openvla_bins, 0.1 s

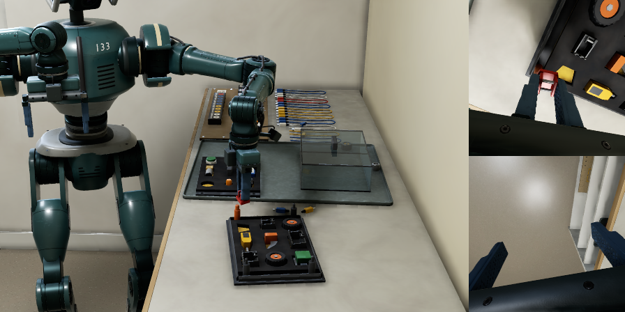R -398 -61 1516, 0 93 37, 97 -8 22, 110. L 22 88 1615, -1 93 37, 28 35 -89, 21. Base. Camera 772, 0 -93 -37

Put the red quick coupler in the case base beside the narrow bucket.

128 128 128 128 128 128 255 128 137 124 127 136 131 1 128 128 128
